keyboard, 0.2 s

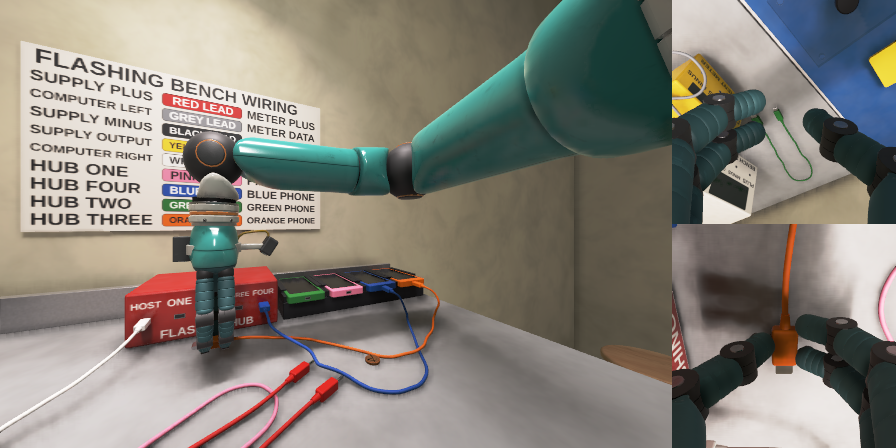R -164 148 303, 0 100 0, 50 1 -87, 12, tips 0 -15 145, 12 15 146, -12 14 146. L -476 -50 -231, -20 98 7, -32 0 -95, 24, tips 0 21 146, 12 -20 147, -12 -20 147. Base. Head -45 0. Camera 185, 0 0 100, 100 0 0

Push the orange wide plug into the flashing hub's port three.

R> d1 w2 e5 x12 L> x1
